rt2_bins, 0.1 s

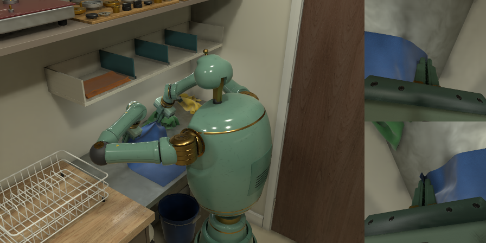R 504 -105 1012, 45 0 -89, -89 1 -45, 2. L 502 145 1009, 45 0 -89, 89 0 45, 3. Base. Camera -631 1153 1919, 54 -69 -48, -79 -61 -1

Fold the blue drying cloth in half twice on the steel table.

0 128 128 129 128 128 128 255 127 128 128 128 127 128 254 128 128 128
